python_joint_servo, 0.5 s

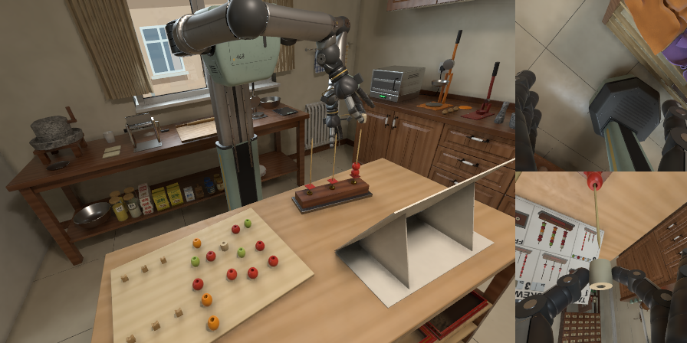R joints 95 -4 -98 94 -70 -27 70, 534 170 1157, 49 23 -84, -43 90 0, 20, tips 0 -20 145, 23 89 140, 0 17 146, -23 90 139. L joints 55 93 -125 122 -12 -30 -146, 207 441 885, 17 2 -99, 49 -87 7, 126, tips 0 76 145, 23 -74 147, 0 -74 147, -23 -74 147. Torso joints 929. Base. Camera 1011 -546 1431, -75 44 -50, 55 83 -9
right.servo_j([1.665, -0.064, -1.717, 1.642, -1.224, -0.468, 1.227])
right.gripper.move(0.020)
right.move_thumb(0.000, -0.020, 0.145)
right.move_index(0.023, 0.089, 0.140)
right.move_middle(0.000, 0.017, 0.146)
right.move_ring(-0.023, 0.090, 0.139)
left.servo_j([0.961, 1.628, -2.181, 2.134, -0.210, -0.531, -2.550])
left.gripper.move(0.126)
left.move_thumb(0.000, 0.076, 0.145)
left.move_index(0.023, -0.074, 0.147)
left.move_middle(0.000, -0.074, 0.147)
left.move_ring(-0.023, -0.074, 0.147)
torso.move(0.929)
base.move(0.000, 0.000, 0.000)

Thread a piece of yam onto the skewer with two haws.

right.servo_j([1.642, -0.068, -1.736, 1.632, -1.203, -0.489, 1.215])
right.gripper.move(0.006)
right.move_thumb(0.000, -0.016, 0.144)
right.move_index(0.023, 0.093, 0.136)
right.move_middle(0.000, 0.012, 0.145)
right.move_ring(-0.023, 0.093, 0.137)
